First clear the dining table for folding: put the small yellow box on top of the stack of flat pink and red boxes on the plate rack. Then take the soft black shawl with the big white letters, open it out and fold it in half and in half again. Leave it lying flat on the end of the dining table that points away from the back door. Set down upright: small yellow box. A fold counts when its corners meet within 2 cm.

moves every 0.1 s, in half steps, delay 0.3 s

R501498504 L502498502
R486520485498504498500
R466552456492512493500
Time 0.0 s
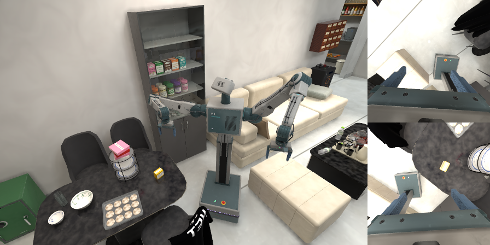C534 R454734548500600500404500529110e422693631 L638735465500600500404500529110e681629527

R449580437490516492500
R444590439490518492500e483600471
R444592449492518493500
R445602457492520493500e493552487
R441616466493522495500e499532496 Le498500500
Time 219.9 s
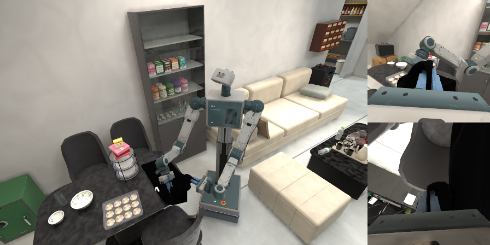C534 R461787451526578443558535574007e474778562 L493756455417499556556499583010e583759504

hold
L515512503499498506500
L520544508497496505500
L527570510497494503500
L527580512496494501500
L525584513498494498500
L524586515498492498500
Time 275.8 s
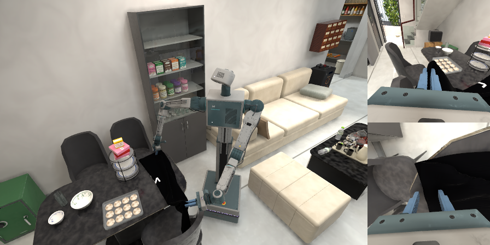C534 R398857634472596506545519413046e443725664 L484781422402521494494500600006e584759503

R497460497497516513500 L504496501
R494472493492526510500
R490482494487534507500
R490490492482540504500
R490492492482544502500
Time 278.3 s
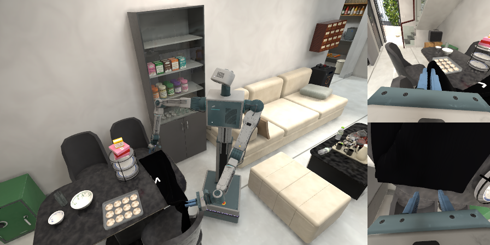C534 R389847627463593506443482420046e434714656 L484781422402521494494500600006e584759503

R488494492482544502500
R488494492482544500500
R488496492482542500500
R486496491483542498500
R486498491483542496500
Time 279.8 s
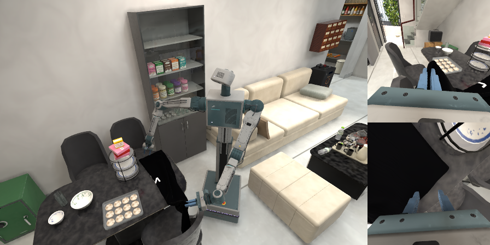C534 R378847620471596501405471512046e434720653 L484781422402521494494500600006e584759503

R483498489483542496500
R483498489482542494500
R482498492483544496500
R481498490481544496500
R482498492481542496500
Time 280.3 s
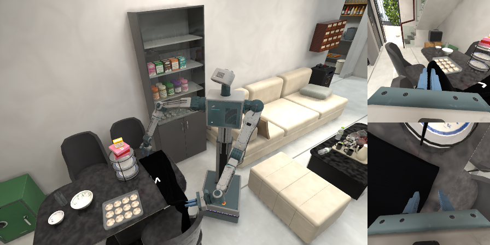C534 R374848617474596496414478545046e435723653 L484781422402521494494500600006e584759503

R483498489481542496500
R484498491483542496500
R481498490483542496500
R484498491483540496500
R489496494487528497500
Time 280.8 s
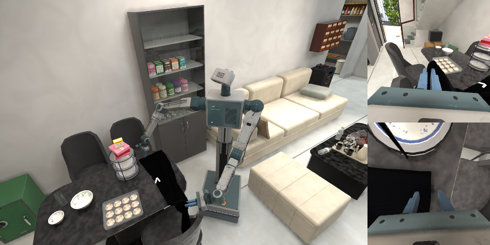C534 R370848615476597491432490573046e436728652 L484781422402521494494500600006e584759503

hold
hold
hold
R492506492497490495500
R482518482491480488500
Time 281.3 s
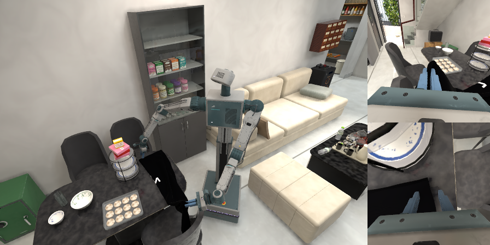C534 R366849613476596487453500588046e436731650 L484781422402521494494500600006e584759503

R476528475488474482500
R478530474486472483500
R487528480
R495524489495490495500
R502522498
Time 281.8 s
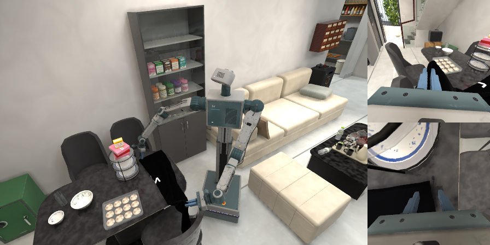C534 R363851611483597481446507584046e438740646 L484781422402521494494500600006e584759503

R504520501
R504512501
hold
hold
hold
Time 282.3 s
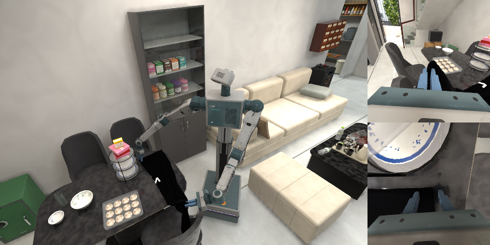C534 R361858608490597476439513578046e439751633 L484781422402521494494500600006e584759503

hold
R502496502
hold
hold
hold
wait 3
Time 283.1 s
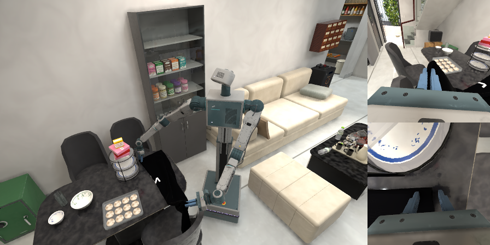C534 R361859608490597476439513578046e439752632 L484781422402521494494500600006e584759503

R504498501500500500494
R504498501500500500487
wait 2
R502498502
R502498502500500502492
hold
R502498502500500502493
hold
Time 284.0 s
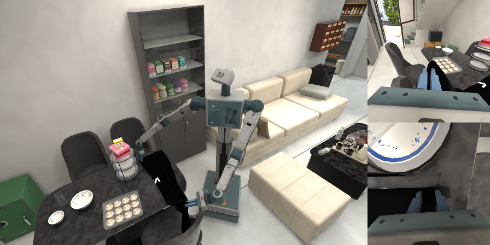C534 R361859608490597476439513578025e439752632 L484781422402521494494500600006e584759503

R502500502500500500500
R502500502500500500494
hold
hold
hold
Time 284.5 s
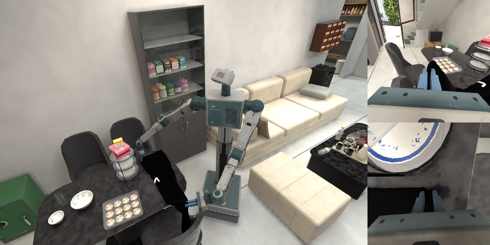C534 R361859608490597476439513578014e439752632 L484781422402521494494500600006e584759503

R503500503500500500493
R503500503500500500493
hold
hold
hold
hold
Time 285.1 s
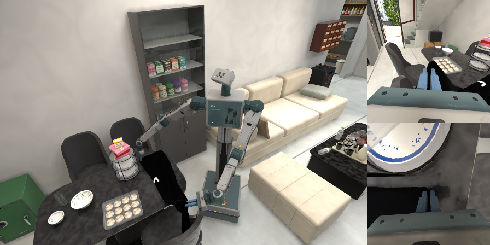C534 R361859608490597476439513578007e439752631 L484781422402521494494500600006e584759503

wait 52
R503498503502500502500
R503492505506502509500
R506484507509504514500
R510478508511506520500
R512474508511506522500
R511470506511506522500
R511470504511506522500
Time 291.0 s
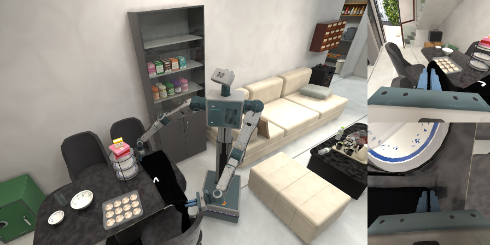C534 R361858608485597480440507579006e440750636 L484781422402521494494500600006e584759503

R509470504511506522500
R511474504511506520500
R507480505507504515500
hold
hold
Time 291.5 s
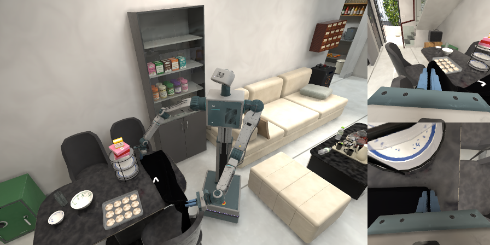C534 R363853610468594489443490582006e439740648 L484781422402521494494500600006e584759503

hold
hold
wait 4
R521486512506504509500 L528488508500504498500
R539478520510506518500 L554482511499506496500
R555470527511508524500 L577476514499508496500
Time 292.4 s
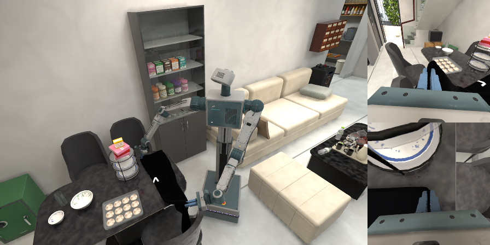C534 R364851610464593491445486582006e439737650 L484781422402521494494500600006e584759503

R559466528512508526500 L581472515499508496500
R559464528512508526500 L581472515499510496500
R557466528512508526500 L577474516499510496500
R555468529512508526500 L577476514499510496500
R555470527512508526500 L575476514501510496500
